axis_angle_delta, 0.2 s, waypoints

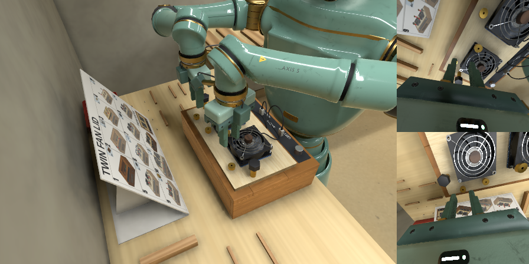R 465 -139 187, -1 0 -100, 34 94 0, 29. L 513 30 191, 0 0 -100, -100 4 0, 29. Base. Camera 843 323 660, -44 -55 -71, -74 67 -6

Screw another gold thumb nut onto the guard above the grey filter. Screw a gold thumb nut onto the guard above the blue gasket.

right position: 0.1 0.0 0.0; rotation: -0.10 -0.96 0.28 0.2
left position: 0.9 1.0 -0.2; rotation: 0.00 0.00 1.00 24.4
base: 0.0 0.0 0.0
